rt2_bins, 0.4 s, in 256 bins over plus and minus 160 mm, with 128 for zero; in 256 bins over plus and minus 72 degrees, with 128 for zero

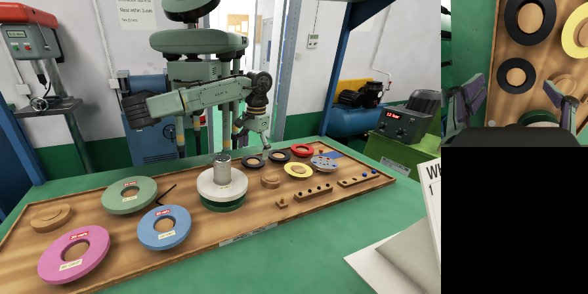R 411 323 69, -1 0 -100, 65 76 0, 106. Base. Camera 1062 393 418, -85 -26 -45, -28 96 -1

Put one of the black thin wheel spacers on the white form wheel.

0 131 129 108 128 127 128 30 128 128 128
